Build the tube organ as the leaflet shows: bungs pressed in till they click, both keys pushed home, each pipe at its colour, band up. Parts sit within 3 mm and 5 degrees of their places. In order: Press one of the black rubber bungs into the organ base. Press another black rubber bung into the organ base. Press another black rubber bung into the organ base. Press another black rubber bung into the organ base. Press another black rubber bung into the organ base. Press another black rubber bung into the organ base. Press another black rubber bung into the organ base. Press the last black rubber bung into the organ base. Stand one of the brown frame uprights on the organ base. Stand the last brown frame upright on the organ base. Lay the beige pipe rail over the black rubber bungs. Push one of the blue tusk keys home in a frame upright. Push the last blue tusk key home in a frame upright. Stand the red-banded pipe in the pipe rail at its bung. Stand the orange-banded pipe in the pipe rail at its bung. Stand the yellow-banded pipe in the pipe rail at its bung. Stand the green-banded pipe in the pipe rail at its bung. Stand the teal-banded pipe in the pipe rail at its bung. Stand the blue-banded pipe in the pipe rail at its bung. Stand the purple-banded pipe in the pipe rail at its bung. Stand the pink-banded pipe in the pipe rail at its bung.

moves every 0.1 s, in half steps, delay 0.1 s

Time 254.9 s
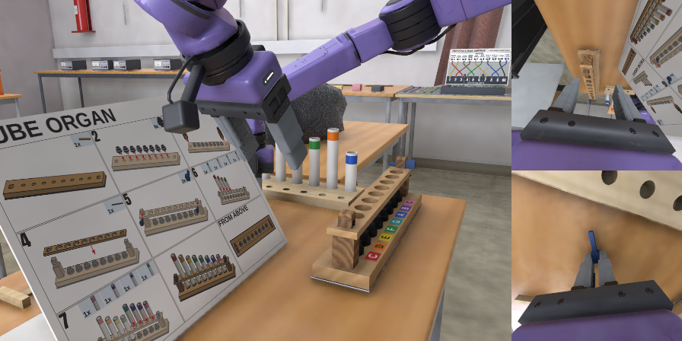C515 R497581469500600499600499495013e572488461 L506530377537582544423501564061e504460274

hold
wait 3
R501490498
R503480499
R504466498
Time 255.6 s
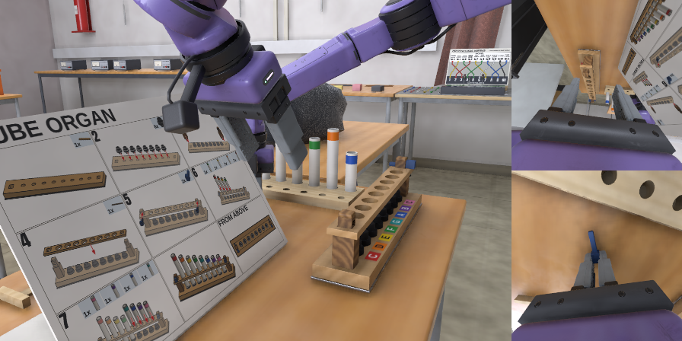C515 R497581469501600499600499495013e572488461 L506530377537582544423501564061e504460274

R506456499
R510444492500496500500
R516434487499494502500
R531428476500486500500
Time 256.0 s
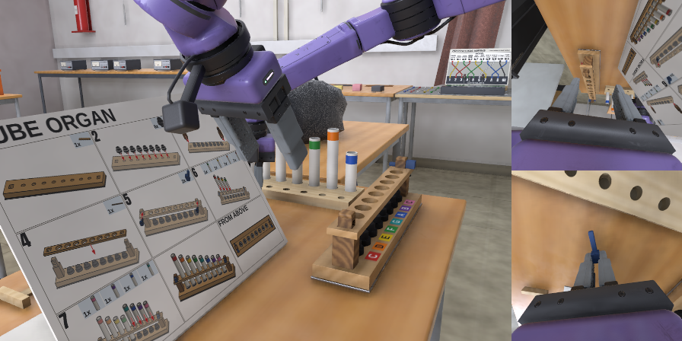C515 R498574469500600500600500495013e573484465 L506530377537582544423501564061e504460274

R549428464500478500500
R562432453498470499500
R570438444498466499500
R574442439498462499500
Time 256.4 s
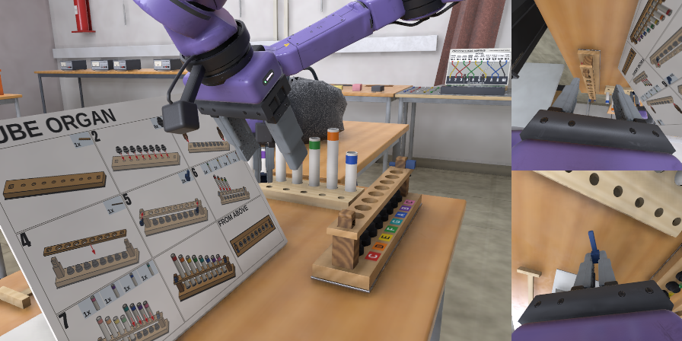C515 R505563463499600500600501507013e580475475 L506530377537582544423501564061e504460274

R576444436498462499500
R575454430498460499500
R572464424498460499500
R568476416498458499500
